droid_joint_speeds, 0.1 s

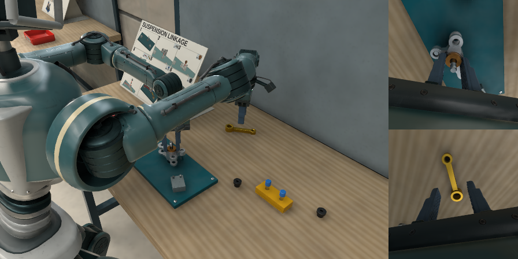R joints 99 18 -123 47 -63 75 90, 623 -211 69, 0 0 -100, -92 -38 0, 48. L joints 90 -6 -96 89 90 -84 140, 346 -123 70, 0 0 -100, -70 71 0, 27. Torso joints 389. Base. Camera -222 -638 687, 65 49 -59, 60 -80 -1

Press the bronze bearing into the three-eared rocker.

[0.01, 0.01, 0.00, 0.03, -0.01, -0.01, 0.02, 0.56, 0.10, 0.01, -0.01, 0.03, 0.10, 0.02, 0.01, 1.00, 0.003, 0.000, 0.000, 0.00]
